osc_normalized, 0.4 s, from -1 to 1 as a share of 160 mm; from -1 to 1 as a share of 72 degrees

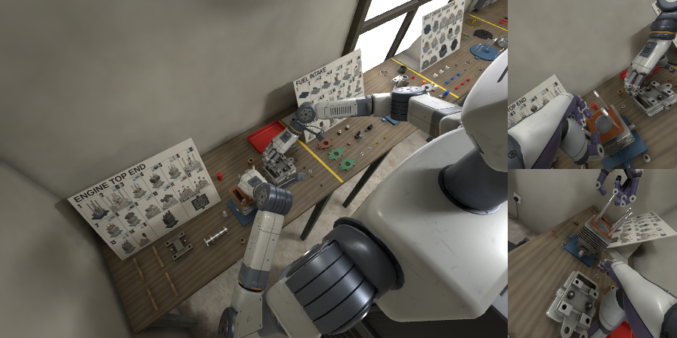R 509 -97 93, 0 0 -100, -1 100 0, 96, tips 14 -28 114, 21 121 115, 4 122 115, -13 123 112, -28 118 91. L 414 108 199, 14 -11 -98, -99 0 -14, 17, tips 17 -24 107, 17 -70 108, 6 -44 74, -10 -40 66, -21 -39 59. Base. Camera 88 344 950, 44 -31 -84, -58 -82 0

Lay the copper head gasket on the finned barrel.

[0.000, 0.000, 0.000, 0.000, 0.000, 0.000, -1.00, 0.004, -0.049, -0.043, -0.001, 0.058, -0.045, 0.000, 0.056, -0.044, 0.001, 0.053, -0.051, -0.005, 0.037, -0.039, -0.010, 0.006, 0.119, 0.000, 0.000, 0.000, 0.64, 0.000, 0.000, 0.000, 0.000, 0.000, 0.000, 0.000, 0.000, 0.000, -0.006, 0.001, 0.005, 0.000, 0.000, 0.000, 0.000, 0.000, 0.000]
